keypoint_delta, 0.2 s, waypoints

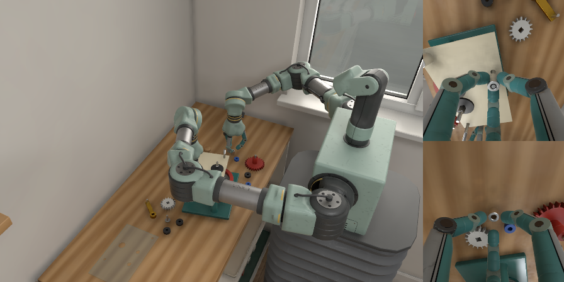R 92 1115 1286, 0 100 0, 57 0 -82, 25, tips 0 -20 147, 18 10 146, -18 10 146. L -77 1009 1027, 0 100 0, -100 0 -10, 14, tips 0 15 147, 13 -7 146, -13 -8 147. Base. Camera 2039, 0 64 77, 100 0 0

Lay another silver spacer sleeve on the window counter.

R496431488504499495497499504t500501500i499500500m501500500 L491463489513500501486500498t500495497i496502498m506504497 B500500500
